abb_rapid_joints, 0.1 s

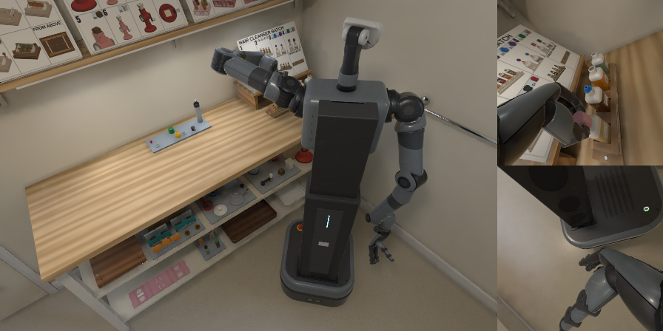R joints -22 21 -51 46 29 -41 -19, -120 -299 467, -80 -39 -46, 23 52 -82, 96, tips 17 -13 122, 29 106 123, 6 107 125, -18 107 121. L joints 103 98 -120 108 -92 31 -157, 540 316 1016, 0 0 -100, -99 14 0, 23, tips 17 -28 123, 25 -68 124, 6 -68 124, -14 -43 56. Torso joints 705. Base. Camera -935 98 1896, 68 20 -70, 21 -97 -8
T_ROB_R: MoveAbsJ [-22.3,20.5,-50.6,46.4,28.9,-41.0,-18.9], vmax, fine, tool0;
T_ROB_R: g_MoveTo 96.0;
T_ROB_R: Set_thumb [16.9,-12.7,122.0];
T_ROB_R: Set_index [29.1,106.0,123.5];
T_ROB_R: Set_middle [5.6,106.9,124.6];
T_ROB_R: Set_ring [-18.0,106.8,121.1];
T_ROB_L: MoveAbsJ [103.3,98.3,-120.2,107.8,-91.8,30.8,-156.9], vmax, fine, tool0;
T_ROB_L: g_MoveTo 23.2;
T_ROB_L: Set_thumb [17.3,-28.1,122.8];
T_ROB_L: Set_index [25.4,-67.9,124.2];
T_ROB_L: Set_middle [5.6,-67.7,123.6];
T_ROB_L: Set_ring [-13.5,-42.5,56.4];
Set_torso [704.8];
Set_base [0.0,0.0,0.0];

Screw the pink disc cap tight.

T_ROB_R: MoveAbsJ [-22.0,20.2,-50.7,45.6,29.1,-40.7,-19.1], vmax, fine, tool0;
T_ROB_R: Set_thumb [16.8,-12.6,122.0];
T_ROB_L: MoveAbsJ [103.7,98.0,-121.0,107.5,-91.5,30.3,-156.7], vmax, fine, tool0;
T_ROB_L: g_MoveTo 8.3;
T_ROB_L: Set_thumb [17.3,-43.0,118.8];
T_ROB_L: Set_index [24.4,-59.9,122.2];
T_ROB_L: Set_middle [5.6,-60.6,121.6];
T_ROB_L: Set_ring [-13.4,-42.3,56.6];
Set_torso [706.0];
